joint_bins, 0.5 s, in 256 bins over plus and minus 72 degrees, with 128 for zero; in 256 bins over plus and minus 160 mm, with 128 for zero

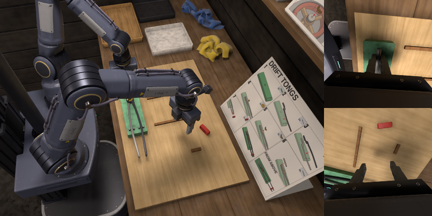R joints -27 32 -23 88 -9 65 -11, 499 -169 125, 0 0 -100, 38 -93 0, 63. L joints -34 19 -19 126 -20 44 121, 336 145 53, 0 0 -100, 100 0 0, 11. Torso joints 430. Base. Camera 295 -640 927, 15 56 -81, 97 -25 1

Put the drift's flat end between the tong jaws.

128 128 128 128 128 128 128 147 128 128 128 128 128 128 128 59 128 128 128 128
